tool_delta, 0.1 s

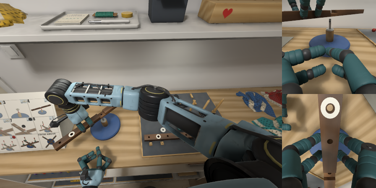R -259 493 276, 2 100 1, -74 0 68, 23, tips 19 -18 130, 19 21 131, -19 21 131, -19 -18 130. L -196 554 185, -7 5 100, 100 -1 7, 0, tips 1 0 132, 19 -13 106, -19 -13 105, -19 13 105. Base. Head -24 46. Camera 626, 0 72 70, 100 0 0

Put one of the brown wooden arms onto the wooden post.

R502502501499499498485t500527487i500456470m500457471r500540474 L500500500500500500501t500500500i500500500m500500500r500500500 B500500500
